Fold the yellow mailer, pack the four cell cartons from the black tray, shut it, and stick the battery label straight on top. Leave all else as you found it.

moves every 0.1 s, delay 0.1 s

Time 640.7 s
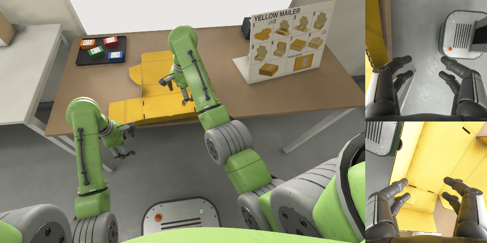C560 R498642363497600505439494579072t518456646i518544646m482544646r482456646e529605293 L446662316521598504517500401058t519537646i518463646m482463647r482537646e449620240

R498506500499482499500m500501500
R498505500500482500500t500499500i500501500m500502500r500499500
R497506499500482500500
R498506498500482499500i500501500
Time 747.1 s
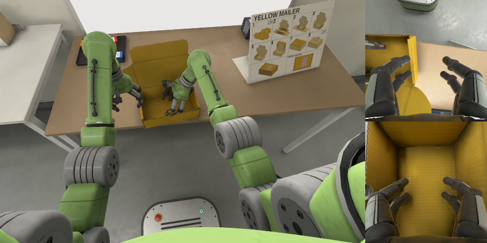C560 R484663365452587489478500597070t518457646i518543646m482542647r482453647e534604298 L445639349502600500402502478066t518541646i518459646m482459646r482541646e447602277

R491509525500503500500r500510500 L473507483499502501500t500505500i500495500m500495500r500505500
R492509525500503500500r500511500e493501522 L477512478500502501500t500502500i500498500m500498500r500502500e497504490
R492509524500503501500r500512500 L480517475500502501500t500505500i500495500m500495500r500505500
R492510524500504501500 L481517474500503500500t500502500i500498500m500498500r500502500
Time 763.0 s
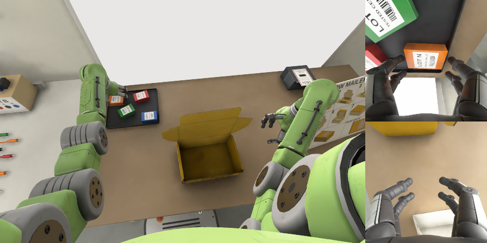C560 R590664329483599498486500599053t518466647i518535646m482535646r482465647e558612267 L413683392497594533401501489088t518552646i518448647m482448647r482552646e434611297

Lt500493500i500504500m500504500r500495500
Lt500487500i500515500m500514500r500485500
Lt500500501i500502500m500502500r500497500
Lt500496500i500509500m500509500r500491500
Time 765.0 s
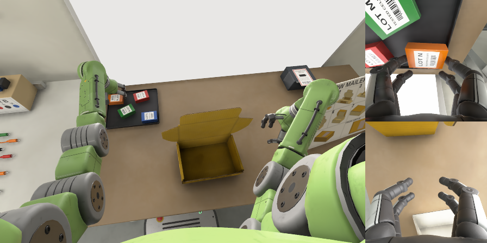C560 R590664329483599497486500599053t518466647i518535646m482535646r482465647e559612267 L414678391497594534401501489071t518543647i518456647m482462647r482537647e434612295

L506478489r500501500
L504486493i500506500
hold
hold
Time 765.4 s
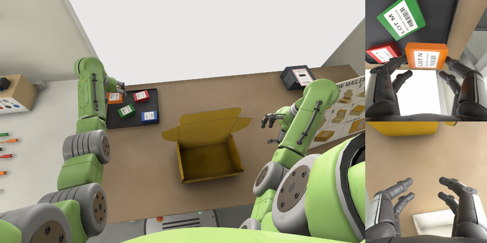C560 R590664329483599498486500599053t518466647i518535646m482535646r482465647e558612267 L416671388497594534401500489071t518543647i518456647m482462647r482538646e436613291

Lm500499500
L502498497499501500500
L509497486499505500500
L517496474498510500500
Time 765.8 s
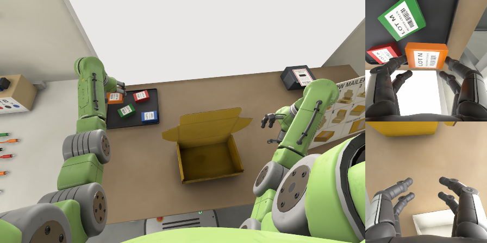C560 R590664329483599497486500599053t518466647i518535646m482535646r482465647e559612267 L417671387497594533400500490071t518543647i518456647m482461647r482538646e436613291

L520497468497512500500
L520497469496512500500
L519498470496512500500
L518497470496513500500
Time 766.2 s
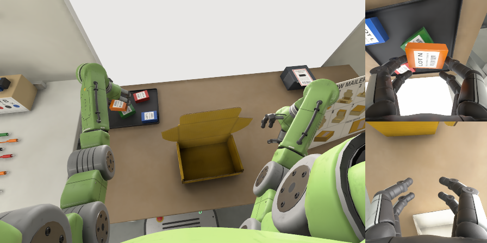C560 R590664329483599498486500599053t518466647i518535646m482535646r482465647e558612267 L426669373503596529400500509071t518543647i518456647m482461647r482538646e440619280

L518498470496515500500
L518498471496516500500
L519499471496517501500
L519499472496518501500
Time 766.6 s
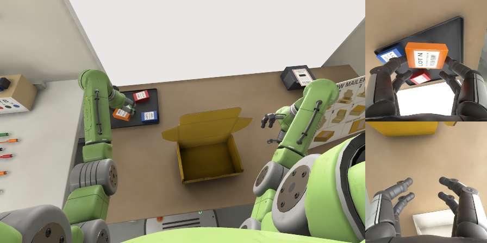C560 R590664329483599497486500599053t518466647i518535646m482535646r482465647e558612267 L433669362507597524404500528071t518543647i518456647m482461647r482538646e442621273

L518499472496518501500
L517498471496518502500
L518498471496518502500
L518498472496518501500
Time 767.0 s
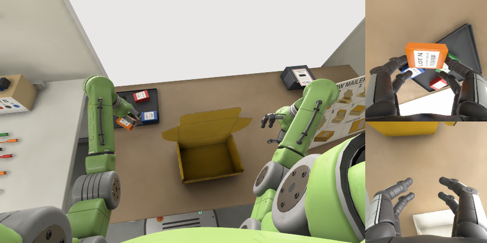C560 R590664329483599497486500599053t518466647i518535646m482535646r482465647e558612267 L441669350509598517415499552071t518543647i518456647m482461647r482538646e445622266

L518499471496518501500
L517499471496518501500
L516498471496517502500
L514496471496516503500
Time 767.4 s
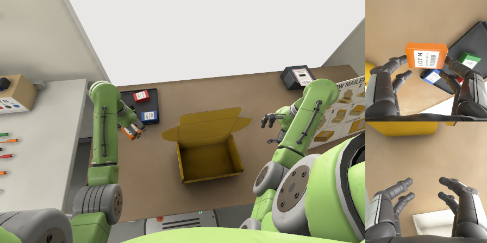C560 R590664329483599498486500599053t518466647i518535646m482535646r482465647e558612267 L448668338510599509431500572071t518543647i518456647m482461647r482538646e447623258

L514496471497515504500
L514496472497515504500
L514495472497515504500
L514494472497515504500
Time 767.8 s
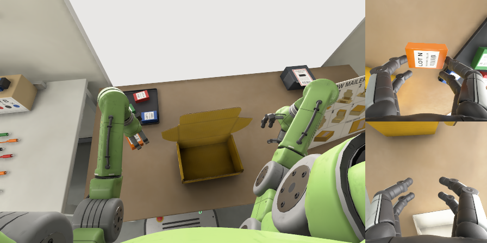C560 R590664329483599498486500599053t518466647i518535646m482535646r482465647e558612267 L454666326506600504448500585071t518543647i518456647m482461647r482538646e449623250

L514495472497515504500
L515496472496515503500
L517495474497512503500
L520494476498509504500
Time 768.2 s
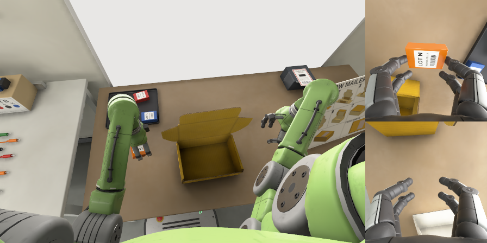C560 R590664329483599497486500599053t518466647i518535646m482535646r482465647e558612267 L461664314500600499469501595071t518543647i518456647m482461647r482538646e450621240

L521494477498507504500
L521493477498507503500
L523493477499507503500
L525494478499507503500
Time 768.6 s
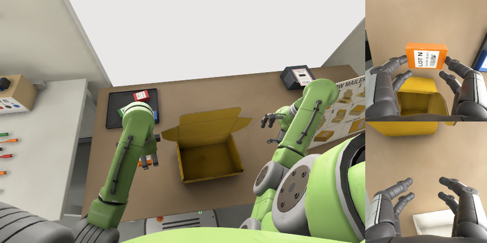C560 R590664330483599497486500599053t518466647i518535646m482535646r482465647e558612268 L470661304494600498479500598071t518543647i518456647m482461647r482538646e448618235

L530495485499504500500
L534496493500502496500
L537496498500500495500
L537496499500500494500
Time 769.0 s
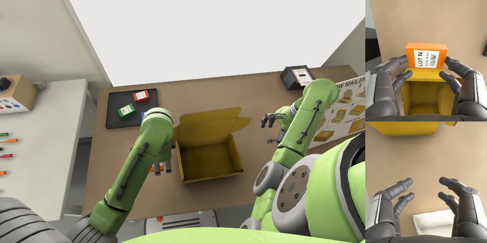C560 R590664330483599498486500599053t518466647i518535646m482535646r482465647e558612268 L485660300496600498483501599071t518543647i518456647m482461647r482538646e449616237

L536498501502500490500
L535502504503499486500
L534504506503499483500
L534504507503499483500
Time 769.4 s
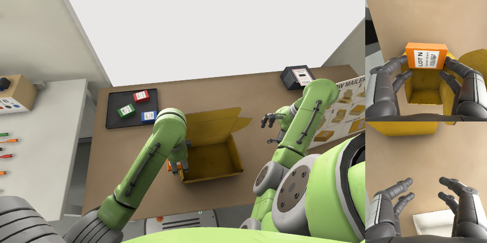C560 R590664330483599498486500599053t518466647i518535646m482535646r482465647e558612267 L498660302510600501482501598071t518543647i518456647m482461647r482538646e450617239

L533505507504498483500
L530505507504498484500
L518502505503499489500
L506500502
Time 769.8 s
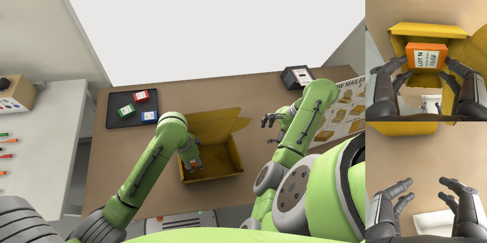C560 R590664330483599498486500599053t518466647i518535646m482535646r482465647e558612267 L512662305531595505481501598071t518543647i518456647m482461647r482538646e451622240

hold
hold
hold
hold
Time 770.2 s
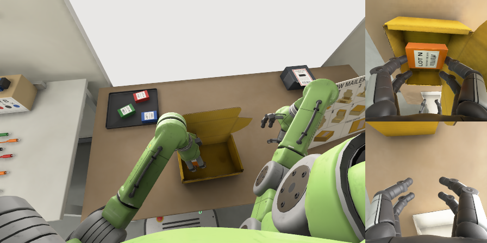C560 R590664330483599498486500599053t518466647i518535646m482535646r482465647e558612268 L513662305533594506481500598071t518543647i518456647m482461647r482538646e451623240

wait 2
L498499498
hold
L499499499
hold
L500508500499501501500
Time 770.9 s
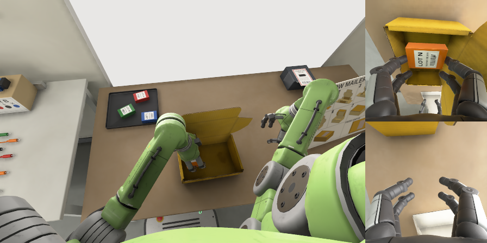C560 R590664330483599498486500599053t518466647i518535646m482535646r482465647e558612268 L513662305533594506481500598071t518543647i518456647m482461647r482538646e451623240

L500524500499501503500
L498536500499501505500
L497539500499502506500
L497532500499501504500
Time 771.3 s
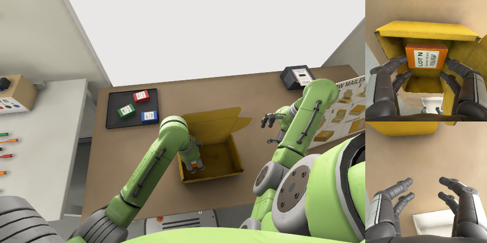C560 R590664330483599498486500599053t518466647i518535646m482535646r482465647e558612268 L513671306529596504482501598071t518543647i518456647m482461647r482538646e451625240

L499522499
L499513498500500500500
L500506498
L499502498
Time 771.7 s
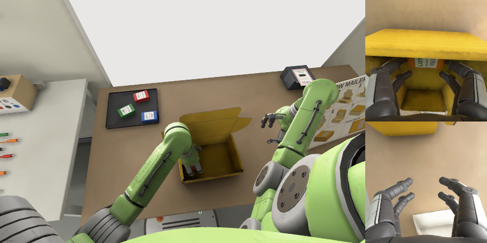C560 R590664329483599498486500599053t518466647i518535646m482535646r482465647e558612267 L512682306526597502483502599071t518543647i518456647m482461647r482538646e452628241

hold
hold
hold
hold
L499500499t500497500i500504500
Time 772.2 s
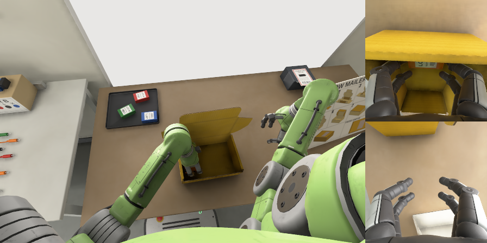C560 R590664330483599498486500599053t518466647i518535646m482535646r482465647e558612267 L512682305526597503483502599071t518543647i518456647m482461647r482538646e451628241

Lt500499500i500501500
Lt500501500i500499500
L499498499i500499500m500498500r500502500
L499492499t500502500i500498500m500497500r500503500
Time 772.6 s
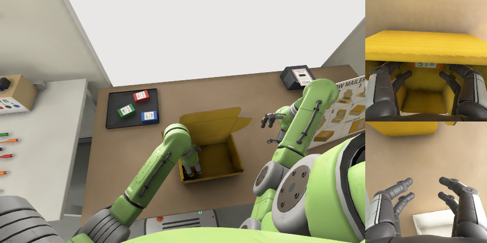C560 R590664330483599498486500599053t518466647i518535646m482535646r482465647e558612268 L512683305526597503483502599073t518544647i518455647m482461647r482538646e451628241

L499485499t500503500i500498500m500496500r500504500
L498481498t500506500i500494500m500492500r500508500
L498480498m500491500r500510500
L498476497i500498500
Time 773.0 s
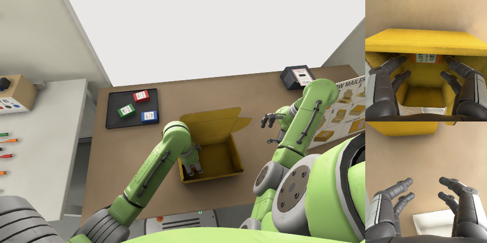C560 R590664330483599498486500599053t518466647i518535646m482535646r482465647e558612267 L512677305526596503483502599079t518548647i518452647m482457647r482543647e451627241

L498471497
L498468496
L498470496
L498481497
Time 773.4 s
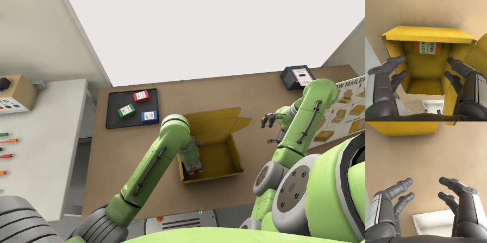C560 R590664330483599498486500599053t518466647i518535646m482535646r482465647e558612268 L511666304526596503483501598085t518551647i518450647m482450647r482550646e451623241

hold
hold
hold
L480499495499500508500i500499500m500499500r500501500
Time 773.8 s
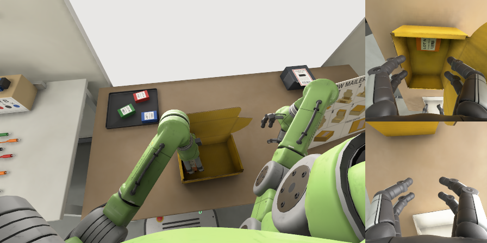C560 R590664330483599498486500599053t518466647i518535646m482535646r482465647e558612268 L511661304526597503483502599085t518551647i518450647m482450647r482550646e452621241

L461499491498501515500t500502500i500498500m500498500r500502500
L454499490497501518500
L454499491497500518500
L457499495498500514500m500499500
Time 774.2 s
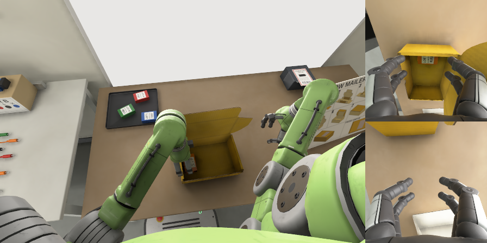C560 R590664330483599498486500599053t518466647i518535646m482535646r482465647e558612268 L498661301510600500483501599087t518552647i518448647m482449647r482551647e450618239

L459499498499500509500
L460500500499500506500
L462502502499499505500
L467503509500497502500
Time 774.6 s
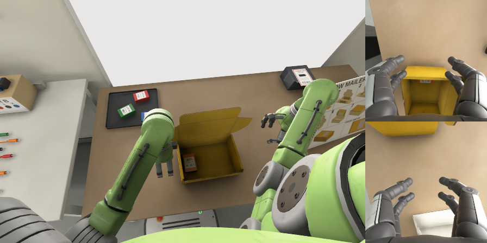C560 R590664330483599498486500599053t518466647i518535646m482535646r482465647e558612268 L480661300496600498483501599088t518552647i518448647m482448647r482552647e448616235

L474503516501494499500
L477503520501493498500
L478503522501493497500
L477503523501493497500
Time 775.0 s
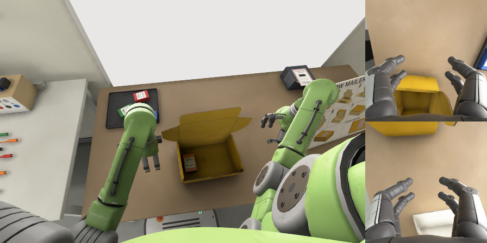C560 R590664330483599498486500599053t518466647i518535646m482535646r482465647e558612268 L468662306496600498476501597088t518552647i518448647m482448647r482552647e449618236

L478503523502492497500
L482503524502489497500
L487502526502486498500
L490503526503484498500
